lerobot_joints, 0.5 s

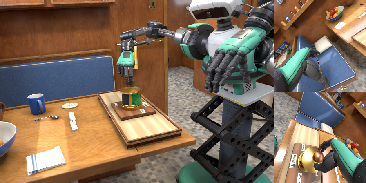R joints 132 65 -113 115 113 -53 -20, 494 -153 181, 1 -1 -100, 45 89 -1, 48, tips 15 15 124, 24 78 126, 7 79 125, -10 40 66, -21 39 59. L joints 28 67 35 124 77 -109 20, 410 400 301, 0 0 -100, -100 0 0, 96, tips 15 12 123, 21 -106 124, 4 -106 125, -13 -107 122, -28 -104 102. Torso joints 156. Base. Camera 807 832 471, -31 -89 -32, -94 35 -5
{"right_j1.pos": 131.9, "right_j2.pos": 64.5, "right_j3.pos": -112.5, "right_j4.pos": 114.7, "right_j5.pos": 112.8, "right_j6.pos": -52.8, "right_j7.pos": -20.0, "right_grip.pos": 50, "right_thumb_x.pos": 15.1, "right_thumb_y.pos": 14.9, "right_thumb_z.pos": 124.4, "right_index_x.pos": 23.7, "right_index_y.pos": 78.2, "right_index_z.pos": 125.6, "right_middle_x.pos": 6.6, "right_middle_y.pos": 78.5, "right_middle_z.pos": 125.2, "right_ring_x.pos": -9.8, "right_ring_y.pos": 40.1, "right_ring_z.pos": 65.7, "right_little_x.pos": -21.1, "right_little_y.pos": 39.4, "right_little_z.pos": 59.4, "left_j1.pos": 27.6, "left_j2.pos": 66.7, "left_j3.pos": 35.0, "left_j4.pos": 124.1, "left_j5.pos": 77.0, "left_j6.pos": -109.5, "left_j7.pos": 20.3, "left_grip.pos": 100, "left_thumb_x.pos": 15.1, "left_thumb_y.pos": 12.0, "left_thumb_z.pos": 123.1, "left_index_x.pos": 21.1, "left_index_y.pos": -105.7, "left_index_z.pos": 124.2, "left_middle_x.pos": 4.0, "left_middle_y.pos": -106.2, "left_middle_z.pos": 125.3, "left_ring_x.pos": -12.5, "left_ring_y.pos": -106.9, "left_ring_z.pos": 121.5, "left_little_x.pos": -28.1, "left_little_y.pos": -104.4, "left_little_z.pos": 102.2, "t1.pos": 155.7, "forward.pos": 0.0, "left.pos": 0.0, "turn_left.pos": 0.0}

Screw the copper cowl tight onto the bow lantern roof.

{"right_j1.pos": 119.7, "right_j2.pos": 46.8, "right_j3.pos": -102.7, "right_j4.pos": 87.7, "right_j5.pos": 137.4, "right_j6.pos": -87.0, "right_j7.pos": -87.2, "right_grip.pos": 50, "right_thumb_x.pos": 15.1, "right_thumb_y.pos": 15.0, "right_thumb_z.pos": 124.4, "right_index_x.pos": 23.7, "right_index_y.pos": 78.1, "right_index_z.pos": 125.7, "right_middle_x.pos": 6.6, "right_middle_y.pos": 78.6, "right_middle_z.pos": 125.2, "right_ring_x.pos": -9.8, "right_ring_y.pos": 40.1, "right_ring_z.pos": 65.1, "right_little_x.pos": -21.6, "right_little_y.pos": 39.4, "right_little_z.pos": 59.6, "left_j1.pos": 27.8, "left_j2.pos": 66.9, "left_j3.pos": 35.0, "left_j4.pos": 124.0, "left_j5.pos": 77.2, "left_j6.pos": -109.5, "left_j7.pos": 20.4, "left_grip.pos": 100, "left_thumb_x.pos": 15.1, "left_thumb_y.pos": 12.0, "left_thumb_z.pos": 123.1, "left_index_x.pos": 21.1, "left_index_y.pos": -105.7, "left_index_z.pos": 124.2, "left_middle_x.pos": 4.0, "left_middle_y.pos": -106.2, "left_middle_z.pos": 125.3, "left_ring_x.pos": -12.5, "left_ring_y.pos": -106.9, "left_ring_z.pos": 121.5, "left_little_x.pos": -28.1, "left_little_y.pos": -104.4, "left_little_z.pos": 102.2, "t1.pos": 154.5, "forward.pos": 0.0, "left.pos": 0.0, "turn_left.pos": 0.0}
